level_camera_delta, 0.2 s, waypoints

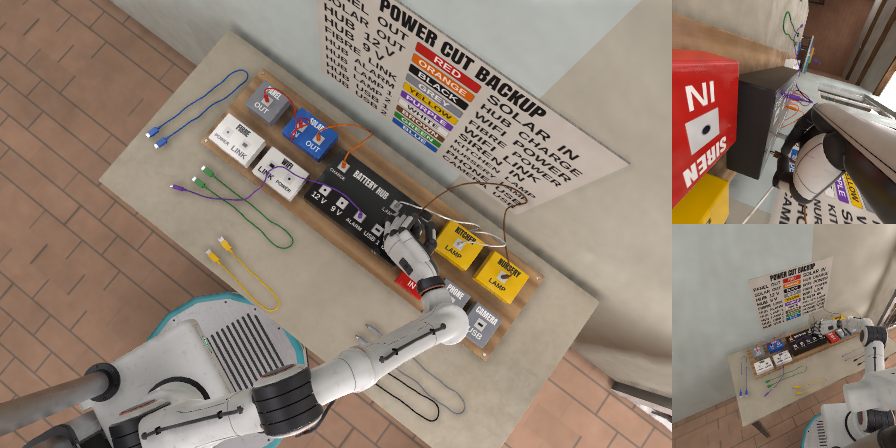R 203 1170 200, 36 41 84, -92 -3 40, 0, tips 25 53 154, 26 79 157, 9 64 90, -15 60 81, -31 59 73. Base. Camera 1277, 0 99 15, 100 0 0

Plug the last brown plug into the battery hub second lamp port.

R502500502t500504498i500497498m500500500r500500500l500500500
